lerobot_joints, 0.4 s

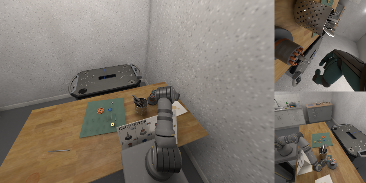R joints 20 60 -29 86 -68 -80 -29, 583 -230 181, 90 -16 -40, 19 98 3, 6, tips 15 26 90, 15 53 91, 6 36 62. Torso joints 592. Base. Camera 18 133 817, 67 -21 -71, -30 -95 0
{"j1.pos": 20.3, "j2.pos": 59.8, "j3.pos": -29.4, "j4.pos": 86.0, "j5.pos": -67.6, "j6.pos": -79.9, "j7.pos": -28.8, "grip.pos": 7, "thumb_x.pos": 14.9, "thumb_y.pos": 26.3, "thumb_z.pos": 90.4, "index_x.pos": 14.8, "index_y.pos": 52.6, "index_z.pos": 91.2, "middle_x.pos": 5.7, "middle_y.pos": 36.3, "middle_z.pos": 62.2, "t1.pos": 592.0, "forward.pos": 0.0, "left.pos": 0.0, "turn_left.pos": 0.0}

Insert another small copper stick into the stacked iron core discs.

{"j1.pos": 18.1, "j2.pos": 55.3, "j3.pos": -29.2, "j4.pos": 89.5, "j5.pos": -69.3, "j6.pos": -79.4, "j7.pos": -23.0, "grip.pos": 5, "thumb_x.pos": 14.5, "thumb_y.pos": 26.7, "thumb_z.pos": 90.1, "index_x.pos": 15.4, "index_y.pos": 50.8, "index_z.pos": 91.2, "middle_x.pos": 4.7, "middle_y.pos": 36.4, "middle_z.pos": 62.2, "t1.pos": 592.0, "forward.pos": 0.0, "left.pos": 0.2, "turn_left.pos": 0.0}
